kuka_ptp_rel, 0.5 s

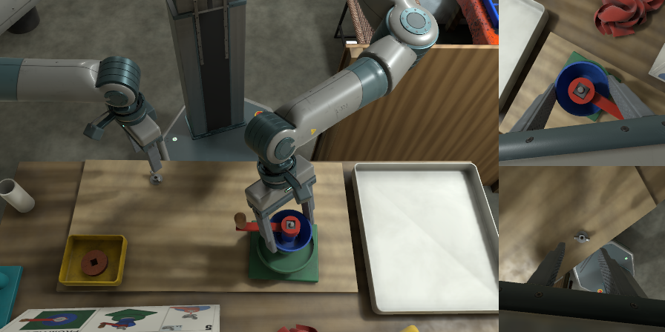R joints 72 64 -86 135 -104 87 139, 421 -302 132, 0 0 -100, -92 -38 0, 61. L joints 80 3 -88 77 59 -90 -89, 707 -64 150, 34 10 -94, 29 -96 0, 90. Torso joints 804. Base. Camera 953 -262 958, -45 19 -87, 34 94 2

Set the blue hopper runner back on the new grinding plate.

R: PTP_REL {A1 -2.98, A2 -0.44, A3 -1.27, A4 -1.30, A5 -3.72, A6 -2.03, A7 -0.42}
L: PTP_REL {A1 0.00, A2 0.02, A3 0.00, A4 0.05, A5 -0.01, A6 -0.01, A7 0.03}
L: GRIP(79.7)
